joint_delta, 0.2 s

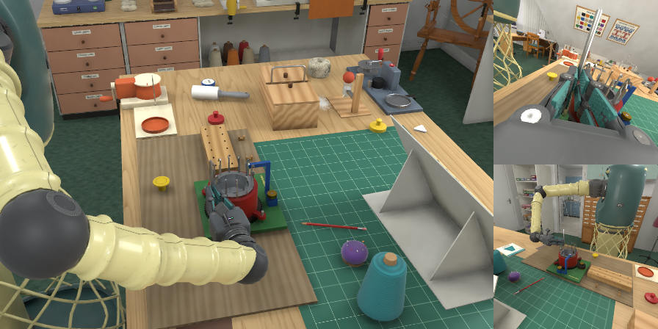R joints 66 83 72 103 3 -69 47, 504 -381 147, 3 100 0, 100 -3 0, 7. Torso joints 847. Base. Camera 218 -1276 919, 31 75 -58, 92 -38 0

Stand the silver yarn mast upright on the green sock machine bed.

R499498498497501499498493 B500500500
